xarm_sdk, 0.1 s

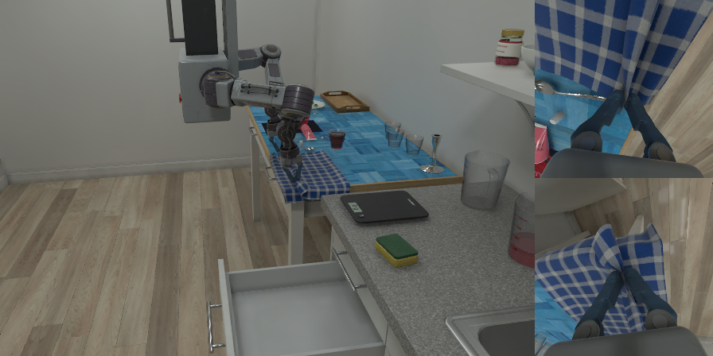R 294 -180 891, 18 0 -98, -98 1 -18, 2. L 299 128 891, 18 0 -98, -98 1 -18, 2. Base. Camera -33 -1605 1546, 14 90 -41, 99 -16 -1
right.set_servo_cartesian([294.3, -180.2, 890.6, -169.4, 0.1, -90.5])
right.set_gripper_position(28)
left.set_servo_cartesian([299.0, 128.4, 890.8, -169.6, 0.1, -90.4])
left.set_gripper_position(25)
base.move(0.0, 0.0, 0.0)

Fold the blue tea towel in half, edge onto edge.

right.set_servo_cartesian([277.5, -180.4, 873.6, -171.9, 0.0, -90.5])
right.set_gripper_position(147)
left.set_servo_cartesian([281.5, 129.4, 874.8, -172.1, 0.0, -90.4])
left.set_gripper_position(144)
